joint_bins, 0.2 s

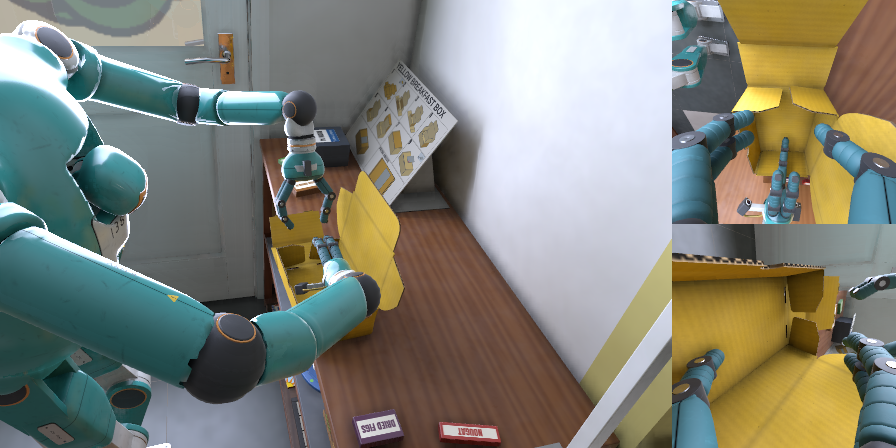R joints 68 43 -79 73 140 -41 -88, 509 -13 835, 1 82 -58, -7 58 81, 124, tips 0 -71 146, 12 71 147, -12 70 147. L joints 52 39 -34 92 72 -90 -129, 489 120 879, 3 -37 -93, 100 8 0, 61, tips 0 40 146, 12 -38 147, -12 -38 146. Torso joints 486. Base. Camera 302 -723 1533, 23 76 -61, 97 -23 8

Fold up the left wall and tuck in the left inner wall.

129 129 128 129 128 129 129 255 128 128 128 128 128 128 128 128 128 96 141 133 189 96 140 168 122 128 128 128 128 128 128 128 128 128 128 128 128 128
